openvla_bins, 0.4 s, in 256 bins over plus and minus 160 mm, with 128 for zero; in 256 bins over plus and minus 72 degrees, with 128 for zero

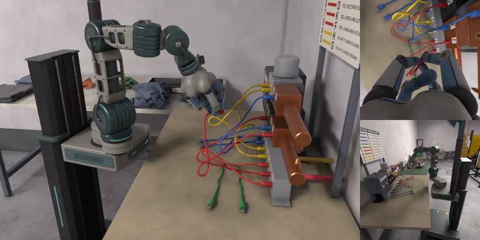R 104 -30 986, 45 72 52, 42 34 -84, 3, tips 0 -11 159, 24 0 157, 0 10 157, 23 0 98. Base. Camera 601, -2 -93 -38

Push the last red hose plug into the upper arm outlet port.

179 102 123 133 177 124 0 128 128 128 128 128 128 128 128 128 128 128 128 128 128 128
